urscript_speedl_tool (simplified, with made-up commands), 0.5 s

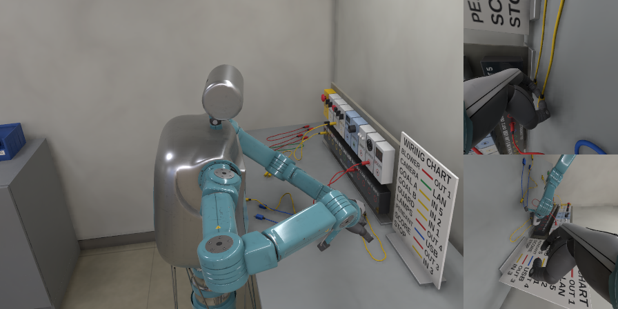R 295 693 897, 66 75 6, -9 0 100, 12, tips 18 28 106, 17 66 107, 7 43 74. L 358 920 1303, -1 75 66, -100 0 -2, 1, tips 18 -35 106, 18 -59 108, 6 -43 66. Base. Camera 921, -4 44 90, 100 9 0

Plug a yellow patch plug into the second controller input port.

right: speedl(in_tool([0.000, 0.000, 0.000, 0.00, 0.00, 0.00]), a=5)
right: rq_move(224)
right: set_thumb([0.000, 0.000, 0.000])
right: set_index([0.000, 0.000, 0.000])
right: set_middle([0.000, 0.000, 0.000])
left: speedl(in_tool([-0.038, 0.001, -0.049, 0.05, 0.00, 0.05]), a=5)
left: rq_move(255)
left: set_thumb([-0.001, 0.004, 0.002])
left: set_index([-0.001, -0.003, 0.001])
left: set_middle([0.000, -0.002, -0.003])
set_base([0.000, 0.000, 0.000])
